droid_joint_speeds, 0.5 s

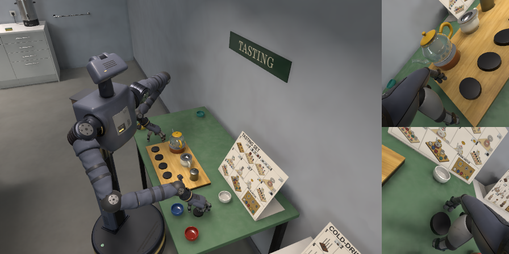R joints 48 27 -73 82 37 -47 29, 577 -58 26, 0 0 -100, 85 52 0, 74, tips 15 2 124, 24 91 125, 6 91 125, -10 40 66, -21 39 59. L joints -17 86 -94 141 127 84 -42, 88 338 63, 0 0 -100, -91 -41 0, 87, tips 15 4 124, 24 -97 126, 6 -98 125, -10 -40 66, -21 -39 59. Torso joints 781. Base. Camera 919 -912 1186, -34 75 -56, 91 41 0

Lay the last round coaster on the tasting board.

[-0.01, -0.01, 0.00, -0.03, -0.01, 0.02, -0.01, 0.62, 0.000, 0.024, -0.001, 0.000, -0.021, -0.001, 0.000, -0.021, -0.001, 0.000, 0.000, 0.000, 0.000, 0.000, 0.000, -0.12, 0.43, -0.10, -0.35, -0.14, -0.24, 0.95, 0.09, 0.000, 0.000, 0.000, 0.000, 0.000, 0.000, 0.000, 0.000, 0.000, 0.000, 0.000, 0.000, 0.000, 0.000, 0.000, 0.000, 0.000, 0.000, 0.000]
